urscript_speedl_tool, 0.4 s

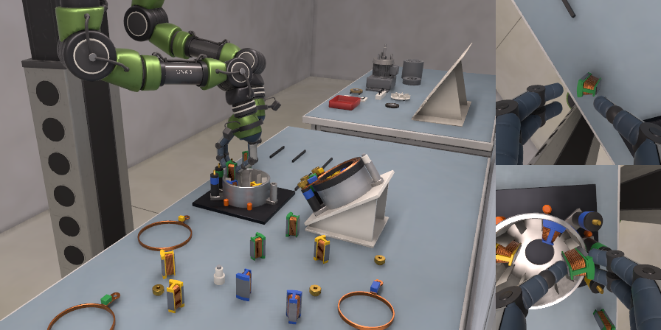R -39 471 1136, -28 95 13, -83 -31 46, 22, tips 0 -20 144, 12 19 146, -12 19 146. L 2 473 1334, -14 94 32, 37 35 -86, 34, tips 0 26 145, 12 -25 147, -12 -25 146. Base. Camera 1365, 0 38 92, 100 0 0

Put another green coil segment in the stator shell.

speedl(in_tool([0.001, -0.009, 0.021, 0.00, 0.00, 0.00]), a=5) # right
rq_move(240) # right
set_thumb([0.000, 0.000, 0.000]) # right
set_index([0.000, 0.000, 0.000]) # right
set_middle([0.000, 0.000, 0.000]) # right
speedl(in_tool([0.000, 0.000, 0.000, 0.00, 0.00, 0.00]), a=5) # left
rq_move(186) # left
set_thumb([0.000, 0.000, 0.000]) # left
set_index([0.000, 0.000, 0.000]) # left
set_middle([0.000, 0.000, 0.000]) # left
set_base([0.000, 0.000, 0.000])
